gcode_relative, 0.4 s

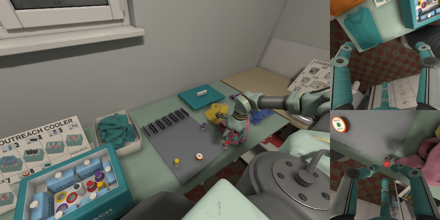R 252 -624 117, 0 0 -100, -13 -99 0, 33, tips 0 -25 146, 21 12 147, -21 13 147. L 411 464 542, 0 0 -100, 0 -100 0, 142, tips 0 82 147, 71 -41 147, -71 -41 147. Base. Head -38 41. Camera 89 -53 730, 59 -46 -66, -62 -79 0

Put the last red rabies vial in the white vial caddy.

T1 G91 G1 X-0.9 Y-3.3 Z-16.4 A0.0 B0.0 C0.0 S33.1
T2 G91 G1 X0.3 Y-0.3 Z0.0
